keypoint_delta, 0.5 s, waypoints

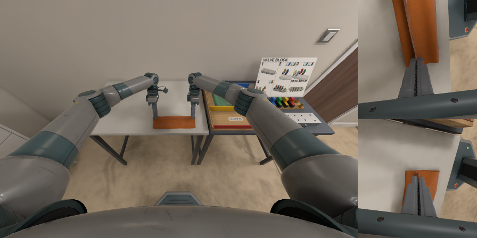R 97 656 528, 0 93 -35, 0 -35 -93, 2. L -162 655 524, 0 94 -35, 1 -35 -94, 2. Base. Head 0 52. Camera 686, 0 79 61, 100 0 0

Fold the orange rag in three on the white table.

R500509507500497492500500500 L500510509500500500500498491 B500500500 E500500
